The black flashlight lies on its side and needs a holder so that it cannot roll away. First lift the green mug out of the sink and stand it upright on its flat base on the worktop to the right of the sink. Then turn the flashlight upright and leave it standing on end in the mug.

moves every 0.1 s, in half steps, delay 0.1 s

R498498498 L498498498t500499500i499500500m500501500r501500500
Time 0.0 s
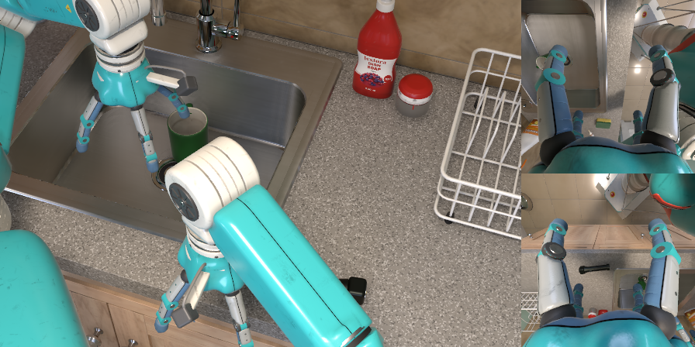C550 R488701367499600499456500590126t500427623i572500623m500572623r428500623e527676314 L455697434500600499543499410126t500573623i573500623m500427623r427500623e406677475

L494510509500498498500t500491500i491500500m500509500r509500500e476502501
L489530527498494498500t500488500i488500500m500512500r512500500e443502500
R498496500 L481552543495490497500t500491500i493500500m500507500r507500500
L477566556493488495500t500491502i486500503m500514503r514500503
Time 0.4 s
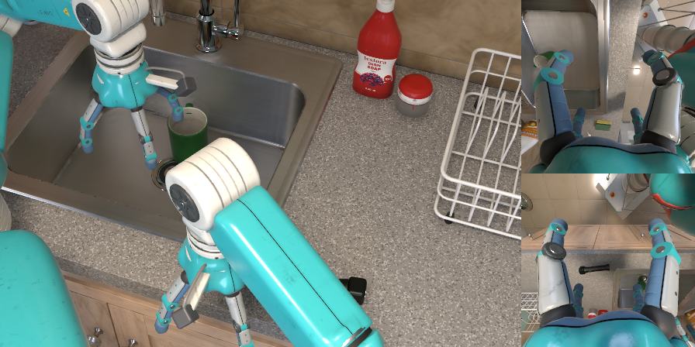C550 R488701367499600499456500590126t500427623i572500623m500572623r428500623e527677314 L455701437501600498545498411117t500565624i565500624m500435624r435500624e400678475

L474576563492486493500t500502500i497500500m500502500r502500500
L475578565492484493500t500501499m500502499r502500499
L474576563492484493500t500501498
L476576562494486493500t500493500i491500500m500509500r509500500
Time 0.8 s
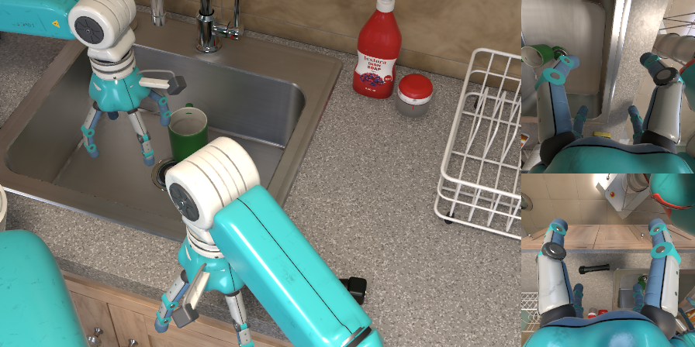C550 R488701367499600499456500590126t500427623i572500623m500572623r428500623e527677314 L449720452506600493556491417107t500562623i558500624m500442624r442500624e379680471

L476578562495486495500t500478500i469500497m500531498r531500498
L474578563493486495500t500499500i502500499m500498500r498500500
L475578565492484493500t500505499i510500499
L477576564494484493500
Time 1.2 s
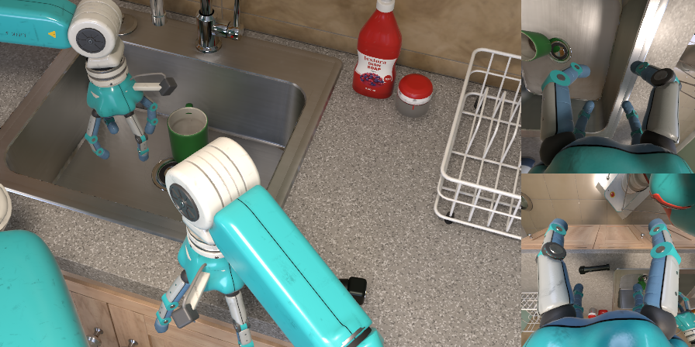C550 R488701367499600499456500590126t500427623i572500623m500572623r428500623e527677314 L444738466511599488564484425083t500551624i545500624m500455624r455500624e368678465

L476576562494484493500
L477578564492484493500t500502500
L482576567495486495500
L491572572495486495500
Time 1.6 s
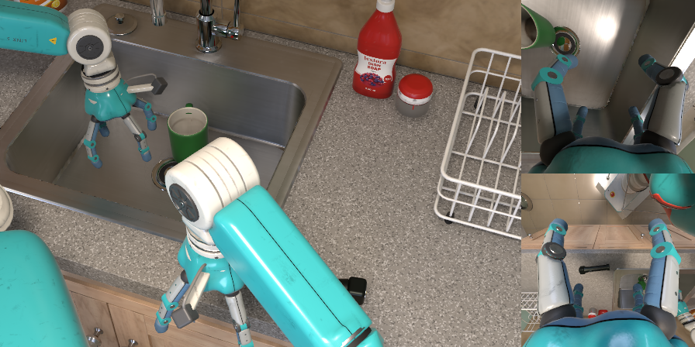C550 R488701367499600499456500590126t500427623i572500623m500572623r428500623e527677314 L439755480517597485571477434105t500560623i559500623m500441623r441500623e366678464

L504566577495488495500
L519556582497490497500
L536544584498492498500
L552528583500496498500
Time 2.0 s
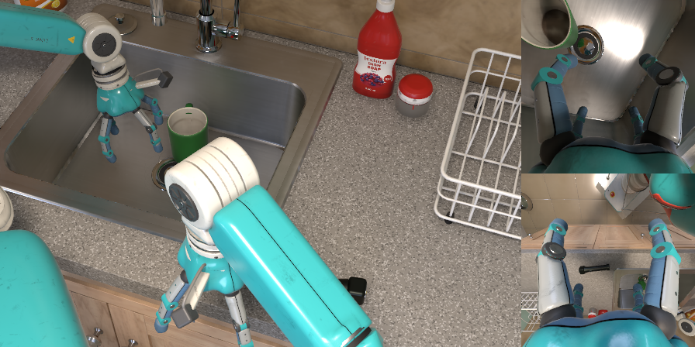C550 R488701367499600499456500590126t500427623i572500623m500572623r428500623e527677314 L442769498521596483576473441106t500560623i559500623m500441623r441500623e373686471

L562516579
L565508576e579548526
L556504564
L541500547
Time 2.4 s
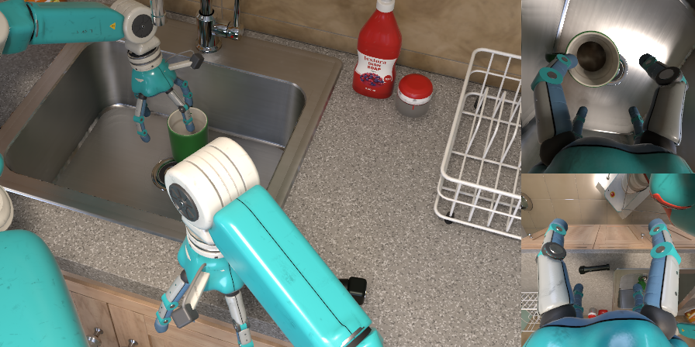C550 R488701367499600499456500590126t500427623i572500623m500572623r428500623e527677314 L455773515522596483576472442106t500560623i559500623m500441623r441500623e389698478

L522500526
L506498511
hold
hold
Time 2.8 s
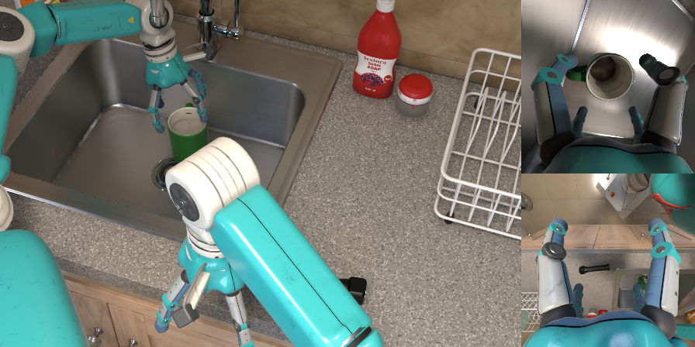C550 R488701367499600499456500590126t500427623i572500623m500572623r428500623e527677314 L459774520522596483576472442106t500560623i559500623m500441623r441500623e398702480

hold
hold
hold
L498492498
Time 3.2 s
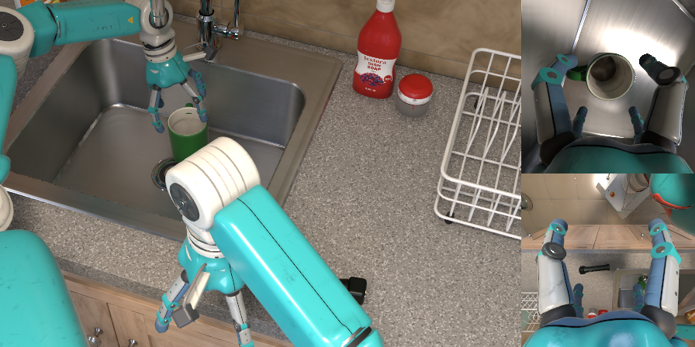C550 R488701367499600499456501590126t500427623i572500623m500572623r428500623e527677314 L459774520522596483576472442106t500560623i559500623m500441623r441500623e398702480

hold
hold
hold
L501514496
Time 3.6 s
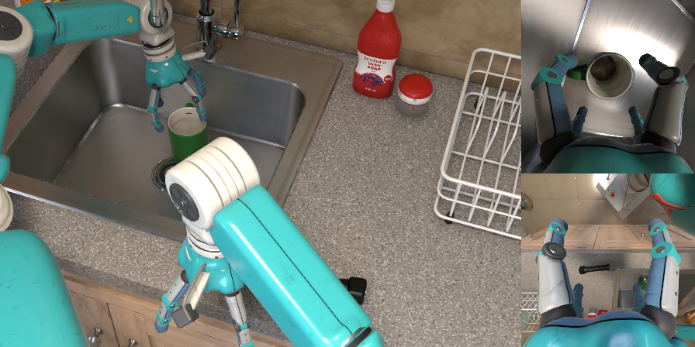C550 R488701367499600499456500590126t500427623i572500623m500572623r428500623e527677314 L459773520522596483576472442106t500560623i559500623m500441623r441500623e398702480

L504534491
L506544491500500502500
L506544491
L507536492
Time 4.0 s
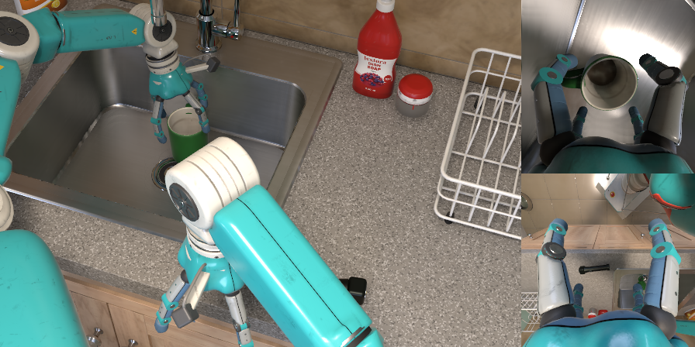C550 R488701367499600499456501590126t500427623i572500623m500572623r428500623e527677314 L460781518521596483577473442106t500560623i559500623m500441623r441500623e399705480

L503526495
L502512498
L500500498
hold
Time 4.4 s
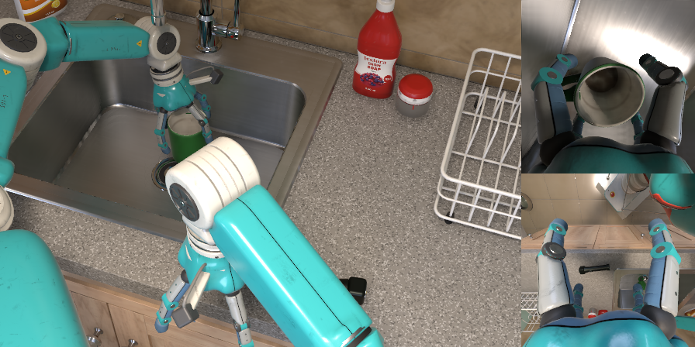C550 R488701367499600499456501590126t500427623i572500623m500572623r428500623e527677314 L461787517521596483577473442106t500560623i559500623m500441623r441500623e401708480

hold
Lt500493500i496500500m500503500r503500500
Lt500492500i495500500m500504500r504500500
Lt500494500m500504500r504500500
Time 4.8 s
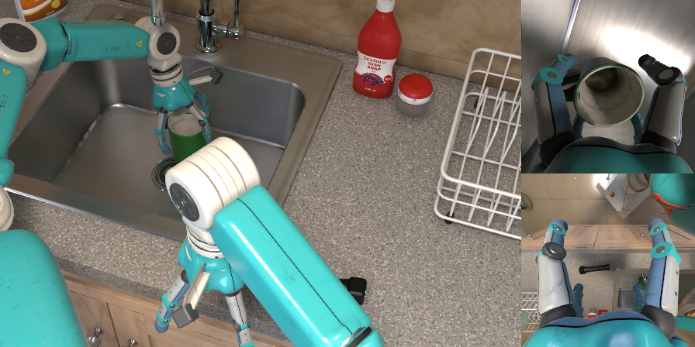C550 R488701367499600499456500590126t500427623i572500623m500572623r428500623e527677314 L461787517521596483577473442102t500557623i558500623m500442623r442500623e401708480

Li495500500m500504500r504500500
Li495500500m500504500r504500500
Li495500500m500504500r504500500
Lt500499500i495500500m500504500r504500500
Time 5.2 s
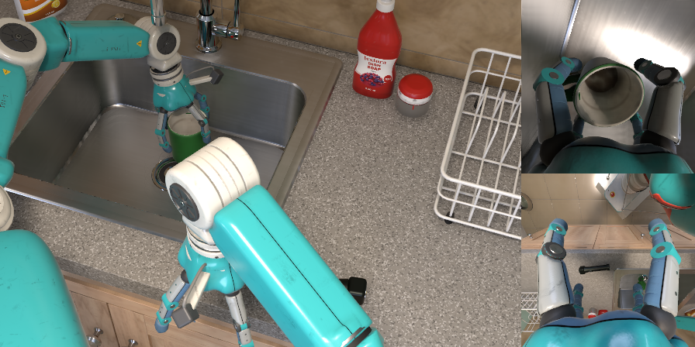C550 R488701367499600499456500590126t500427623i572500623m500572623r428500623e527677314 L461787517521596483577473442093t500553623i552500623m500446623r446500623e401708480

Lt500497500i495500500m500505500r505500500
Li495500500
Lt500497500i495500500m500505500r505500500
Lt500497500i499500500m500505500r505500500
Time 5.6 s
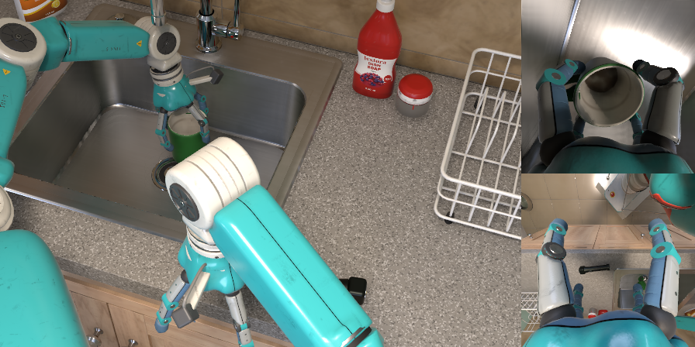C550 R488701367499600499456500590126t500427623i572500623m500572623r428500623e527677314 L461787517521596483577473442086t500551623i548500623m500451623r451500623e401708480

Lt500497500m500505500r505500500
Lt500502500m500505500r505500500
L498496500m500501500r505500500
Lr505500500
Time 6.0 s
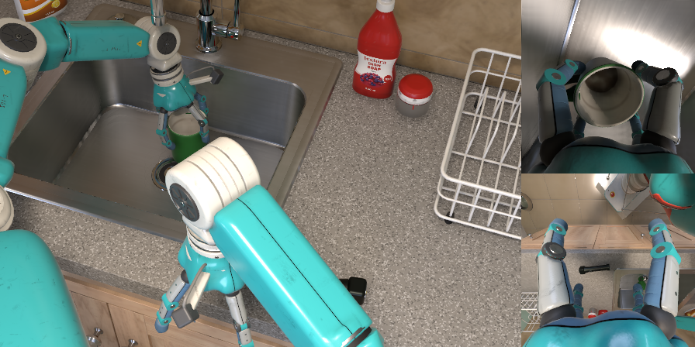C550 R488701367499600499456500590126t500427623i572500623m500572623r428500623e527677314 L461787517521596484577473442082t500550623i548500623m500455623r456500623e401708480

Lm500499500r505500500
Lr505500500
Lt500494500i494500500m500506499r506500499
Lt500484499i480500498m500520497r519500496
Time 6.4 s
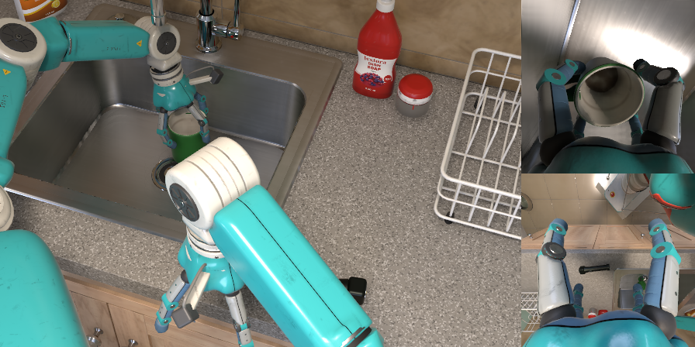C550 R488701367499600499456500590126t500427623i572500623m500572623r428500623e527677314 L461787517521596483577473442084t500552623i548500623m500454623r459500623e401708480

Lt500475496i467500492m500532491r530500489
Lt500475495i463500489m500535489r535500486
Lt500478496m500535489
Lm500535488
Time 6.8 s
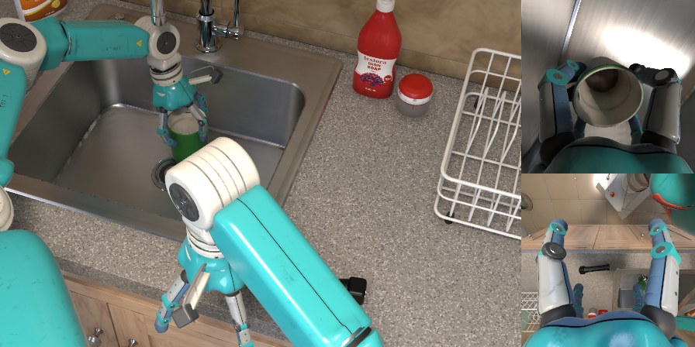C550 R488701367499600499456501590126t500427623i572500623m500572623r428500623e527677314 L461786518521596484577473442074t500545622i546500623m500457623r462500623e401708480

hold
Li463499488r533499487
hold
Li463499488r533499487
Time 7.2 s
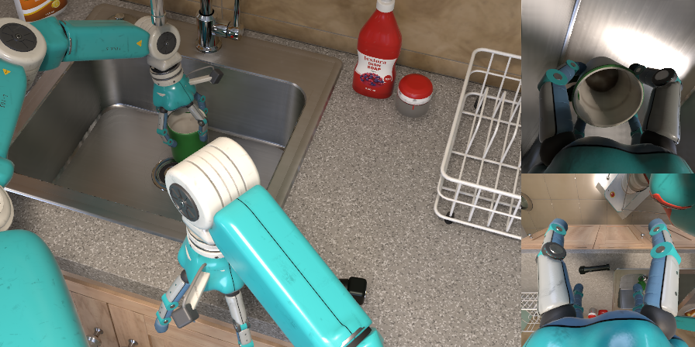C550 R488701367499600499456500590126t500427623i572500623m500572623r428500623e527677314 L461786517521596484577474442074t500545622i546500623m500457623r462500623e401708480

Li464499489r533499487
Li464498489r533498487
Li464498489r533498487
L498494498i464498489r533498487
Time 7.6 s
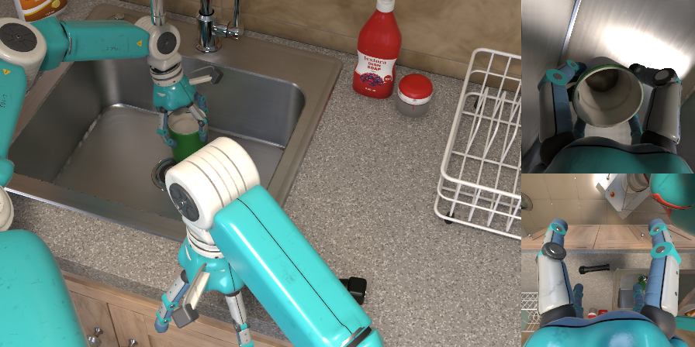C550 R488701367499600499456501590126t500427623i572500623m500572623r428500623e527677314 L461786517521596484577474442074t500545622i546500623m500457623r462500623e401708480

L490476490i464498489r533498488
L479458476i464498489r533498487
L461458449i464497489r533497487
L449468423i464497489r533497488
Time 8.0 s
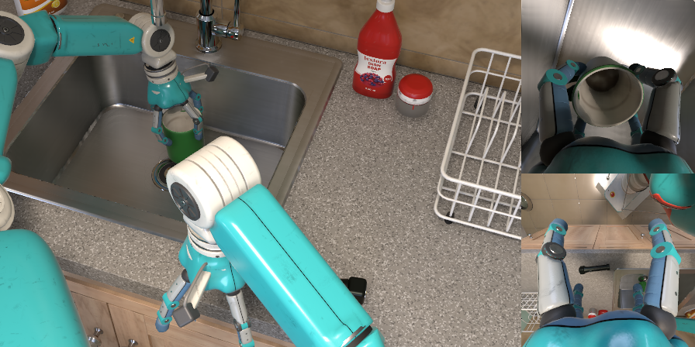C550 R488701368499600499456501590126t500427623i572500623m500572623r428500623e527677314 L458782514521596484577473442074t500545622i546500623m500457623r462500623e397704480

L442478410i464497489r533497488
L444480408498500498500i463497489r533497488
L449476406i464496489r533497488
L460466408498502498500i464496489r533496488
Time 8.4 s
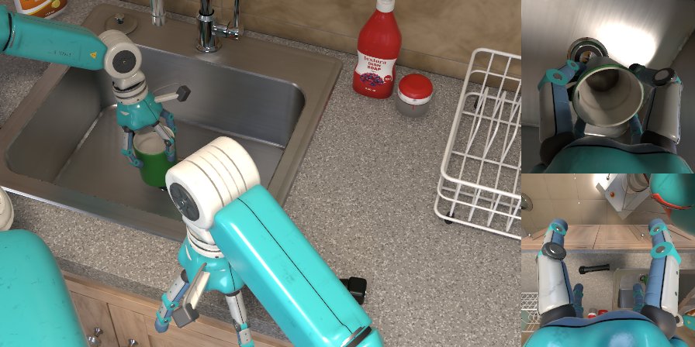C550 R488701367499600499456501590126t500427623i572500623m500572623r428500623e527677314 L447778495521596484577473442074t500545622i546500623m500457623r462500623e381693476

L488450415500508500500i464496489r533496488
L517434427500512500500i464496488r533496487
L541422444500514500500i464496488r533496487
L557418459500514500500i464495488r533496487
